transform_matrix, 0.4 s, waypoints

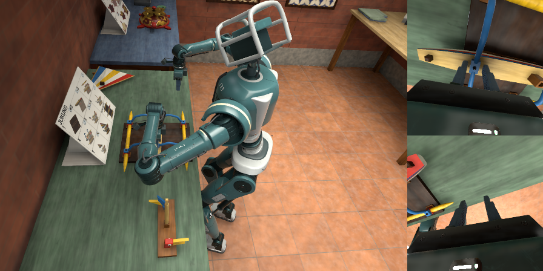R 429 -231 139, 0 -1 -100, 31 -95 1, 40. L 359 184 93, 0 -1 -100, 44 -90 1, 34. Base. Camera -71 985 1062, 18 -69 -70, -94 -34 9
right matrix: 0.952 0.307 -0.003 0.429 0.307 -0.952 -0.007 -0.231 -0.005 0.006 -1.000 0.139; gripper: 0.040
left matrix: 0.900 0.435 0.001 0.359 0.435 -0.900 -0.007 0.184 -0.002 0.007 -1.000 0.093; gripper: 0.034
base: 0.000 0.000 0.000

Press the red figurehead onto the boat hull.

right matrix: 0.952 0.307 -0.003 0.428 0.307 -0.952 -0.007 -0.231 -0.005 0.006 -1.000 0.139
left matrix: 0.901 0.434 -0.003 0.359 0.434 -0.901 -0.004 0.189 -0.004 0.002 -1.000 0.135; gripper: 0.038
